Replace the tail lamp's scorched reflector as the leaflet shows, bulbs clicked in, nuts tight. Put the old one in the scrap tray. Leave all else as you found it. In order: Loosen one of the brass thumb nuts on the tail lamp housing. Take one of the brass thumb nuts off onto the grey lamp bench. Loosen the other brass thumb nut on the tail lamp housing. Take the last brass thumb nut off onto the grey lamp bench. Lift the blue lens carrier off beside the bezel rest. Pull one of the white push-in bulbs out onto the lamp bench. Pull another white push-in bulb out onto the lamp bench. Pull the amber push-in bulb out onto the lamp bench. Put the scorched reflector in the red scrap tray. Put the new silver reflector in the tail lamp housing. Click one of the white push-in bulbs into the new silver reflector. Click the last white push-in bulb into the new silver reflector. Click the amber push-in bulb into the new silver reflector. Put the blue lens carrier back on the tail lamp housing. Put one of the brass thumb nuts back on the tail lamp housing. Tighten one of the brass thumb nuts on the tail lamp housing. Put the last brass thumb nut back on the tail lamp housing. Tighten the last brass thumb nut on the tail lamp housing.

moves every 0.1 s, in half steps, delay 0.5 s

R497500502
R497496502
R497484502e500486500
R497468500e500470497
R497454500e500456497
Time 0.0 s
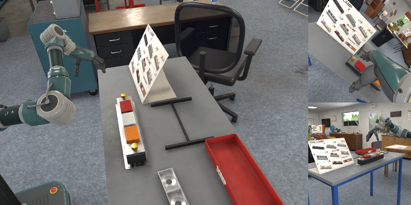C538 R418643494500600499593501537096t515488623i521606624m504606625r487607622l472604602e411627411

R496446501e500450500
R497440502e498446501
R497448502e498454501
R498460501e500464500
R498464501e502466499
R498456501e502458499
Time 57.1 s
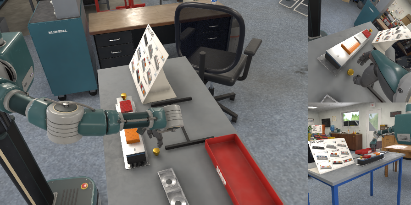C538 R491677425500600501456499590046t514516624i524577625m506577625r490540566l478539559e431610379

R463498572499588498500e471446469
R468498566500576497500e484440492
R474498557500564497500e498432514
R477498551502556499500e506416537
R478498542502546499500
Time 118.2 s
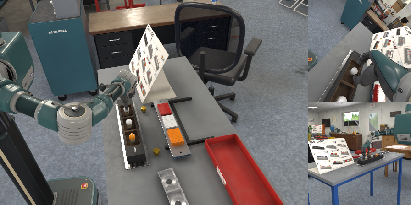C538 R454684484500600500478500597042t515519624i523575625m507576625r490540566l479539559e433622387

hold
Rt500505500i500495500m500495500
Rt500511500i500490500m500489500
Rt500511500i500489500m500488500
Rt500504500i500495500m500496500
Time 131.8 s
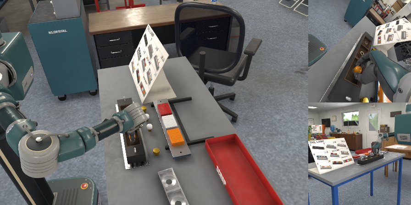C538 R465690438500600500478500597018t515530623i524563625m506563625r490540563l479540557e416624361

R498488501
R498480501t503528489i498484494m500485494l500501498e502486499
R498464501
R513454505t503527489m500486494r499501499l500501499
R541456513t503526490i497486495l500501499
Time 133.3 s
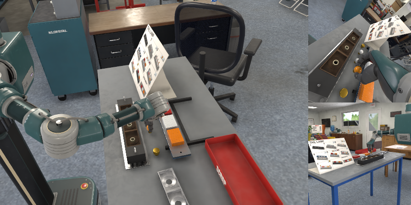C538 R486685443500600500478500597018t515530624i524562625m506563625r490543556l478542551e428624377

hold
hold
Rt502521493i498489496m500490496
Rt501507498i499496499m500496499
Rt500499500i500501500m500501500
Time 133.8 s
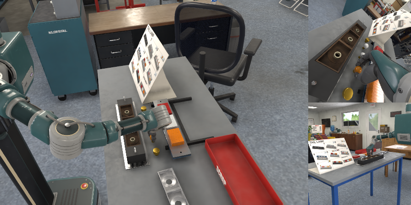C538 R486697443500600500478500597018t515530624i524562626m505563625r490543556l478542551e428629379

Rt500499500i500501500m500501500
R497500502t500499500i500502500m500502500
Rt500499500i500502500m500502500
Rt500495500i500507500m500506500r500499501l500499501
Rt500490500i500511500m500510500r500500503
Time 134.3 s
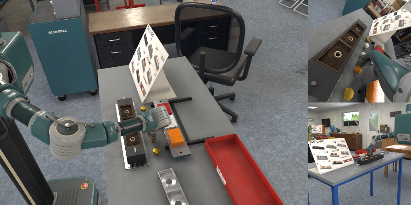C538 R486697443500600500478500597020t515528624i524563626m505564625r490543556l478542551e428629379

Rt501492500r500499505l501498505
Ri500505500m501505500r500497505l501499503
Rr500498506l501499506
R498498501r500500503
R498494501r500501503l500499504
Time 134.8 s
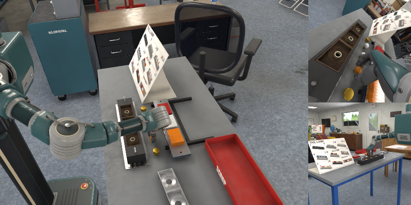C538 R486697443500600500478500597033t514523624i524570626m505570626r490543557l478541552e428629379

R498474501r500500502
R495454503t500498501i500503500m500503500
R484438509t500492501i500508500m500508500
R468440520t500487500i500513500m500513500e494470477
R437462539t500483500i500516500m500516500e488478472
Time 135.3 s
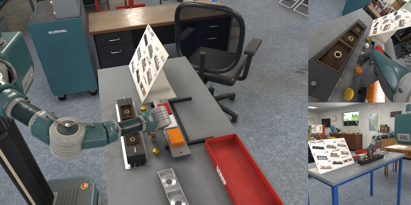C538 R486697443500600500478500597042t515518624i524575626m506575626r490541564l479539559e428629379

R411488555t500482500i500517500m500518500e485488472
R397504565t500482498i500514499m500518499e483500475
R398504564i500510499e489500484
R416504554i500507498e493500490
R436504540i500504499m500502500
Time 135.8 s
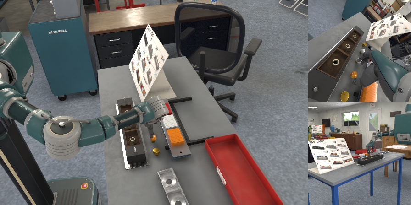C538 R478685448500600500478500597073t515503625i524591626m506591626r490541566l478539559e427623374

R464500523
R484500509
hold
hold
hold
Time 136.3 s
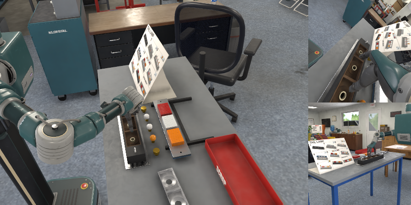C538 R459686460501600500478501597096t515488623i524606624m506606625r490541566l478539559e424622370

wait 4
Rt500497499i499504498m500502499r500500502
Rt500489495i499512494m499509496r499501515l501499505
Rt500481489i498520487m498515491r497523541l499507530
Rt499480486i498521486m498516489r496566545l494541545
Rt500486488i498515488m498515488r497586523l489579525
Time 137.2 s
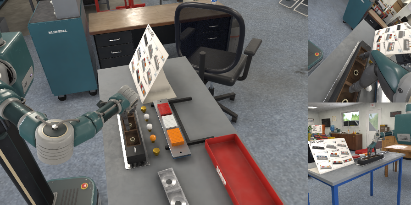C538 R457686461500600500478500597096t515488623i524606624m506606625r490541566l478539559e424622370

Ri499507493m499511491r500567499l491578495
Rr502527492l497544482
Ri500500498r501510494l501513488
Rt500503502i500494505m500496503r500499502l503495504
R498510501t500508507i500488509m500490508r500493507l502495505
R498520501t500511509i500488510m500488510r500488509l501495505
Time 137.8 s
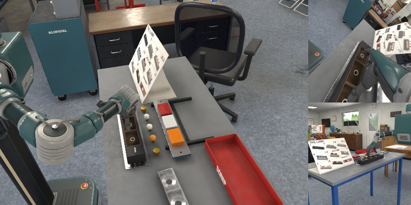C538 R457686461500600500478500597096t515465608i521629609m504626612r486612614l470596605e424622370

R498528501t500511508i500493504m500489508r500494504l500498502
R500526503t500508505i500495503m500495503r500495503
R498526504t500502503m500499500
R497522502t500504501i500492504m500498500
R497514502t500497498i500499501m500498502
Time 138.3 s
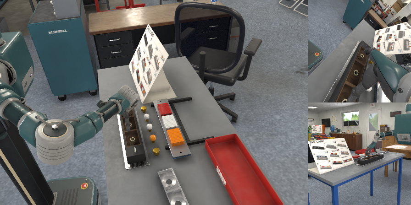C538 R457688461500600500478500597096t515468611i521622614m504624614r487623612l472614595e424623370

Rt500500499
R498500501t500504502i500501500m500501500
Rt500515505i500492503m500496500r500494504l500494504
Rt500503502i500496503m500495503r500495503l500495504
Rt500504503i500492504m500490505r500491505l500492506
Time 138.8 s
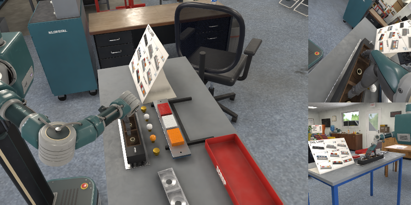C538 R457694461500600500478500597096t515479618i521612620m504616619r488616616l472613596e424626371

Rt500503503i500492504m500491505r500488503l500491506
Rt500510504i500489503m500489503r500489502l500495503
Rt500505502i500501500m500501500r500498500
Rt500518504i500495501m500500499r500501500
Rt501533504i500488503m500497500
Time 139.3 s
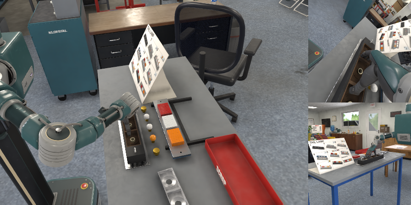C538 R457694461500600500478500597096t515484621i521609622m504610623r488610620l472608600e424627371

Rt501537503i500482504m500493501r500495501
Rt501536503i499480504m500489502r500492502
R496498505t501537502i499474505m500487502r500491502l501496502
R498486504
R497472502i500476505
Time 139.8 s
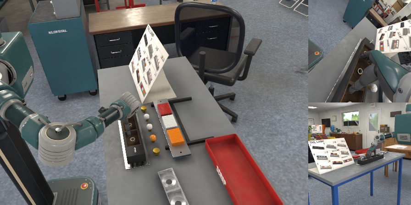C538 R457694461500600500478500597096t515490623i521606624m504605624r488605621l471602603e424626371

R498456501e500478493
R498448501e503470493
R510432503
R525426504
R558442506500498500500
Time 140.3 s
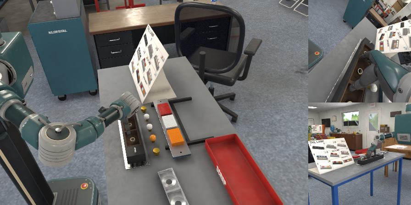C538 R457693461500600500477500597096t515490624i521604624m504603625r487603622l472599605e424625371

R586472508500496500500
R606492509500494500500t499539503m500490501r501494501e537506567
R612498509500494500500e542502581
R609498509500494500500e543500592
R603498508499494498500e540502602
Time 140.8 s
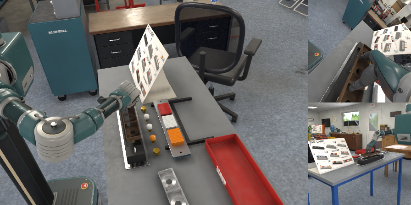C538 R461678461500600500478500597096t516490624i521605625m504603625r487603622l472599605e426619372

R588496507e533500599
R565500506499498498500
R534500503
hold
hold
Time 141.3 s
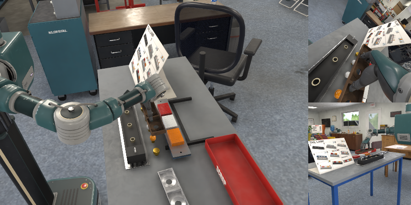C538 R490676463499600500472499596096t515490624i521605625m504603625r488603622l472599605e436619393

hold
hold
B501498500
B506493499
B514485498
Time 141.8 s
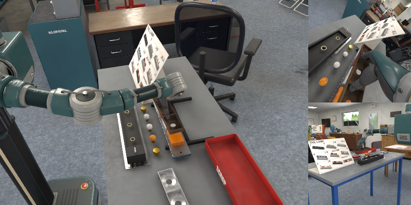C538 R499676464500600500471500596096t515490624i521605625m504603625r488603622l472599605e439619403

B523476497
B530467497
B536460497
Rt500538503i499476504m501490500r500493501 B541455496
B545451495
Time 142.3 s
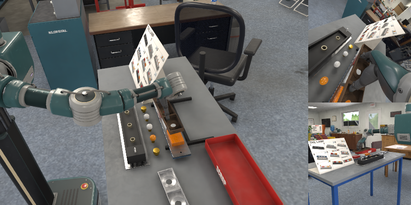C538 R500676463500600500471500596096t515490624i521605625m504603625r488603622l472599605e441619401

B547448494
B549446494
B549446494
B548447495
B545450495
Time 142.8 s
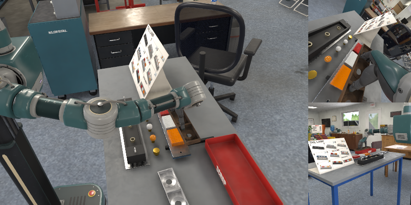C538 R519676444500600500472500596096t515490624i521604625m504603625r488603622l472599605e460619382

B542454496
B537459496
B531465497
B525473497
B518481498
